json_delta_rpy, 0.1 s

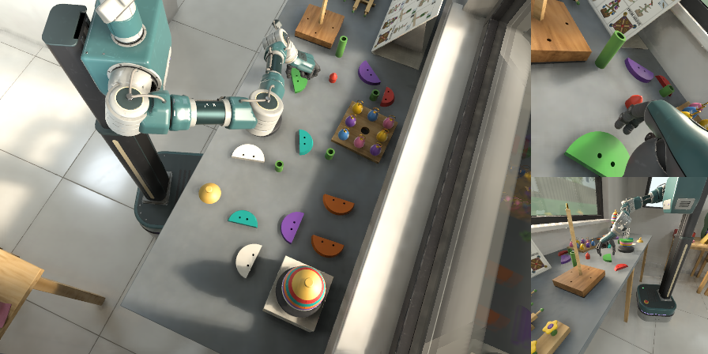R 504 260 838, -1 -1 -100, 98 20 -1, 68, tips 15 5 124, 24 88 125, 6 89 126, -10 40 66, -22 39 59. Base. Camera 384 -652 2061, 1 38 -93, 100 6 4

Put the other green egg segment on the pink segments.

{"arm": {"position": {"x": 0.6, "y": -0.2, "z": -1.6}}}
